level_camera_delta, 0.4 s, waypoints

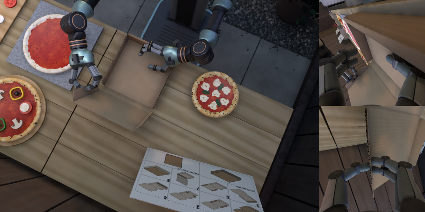R -256 948 208, 16 35 -92, 97 -24 8, 0, tips 0 -11 129, 12 5 130, -12 5 131. L -56 1041 356, -89 45 5, 38 79 -47, 62, tips 0 40 139, 12 -39 140, -12 -39 140. Base. Camera 1086, 0 99 16, 100 0 0

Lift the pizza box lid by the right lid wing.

R498501497500500499500t500501499i500500500m500499499 L501507501502501500512t500513501i500500500m500500500 B500500500
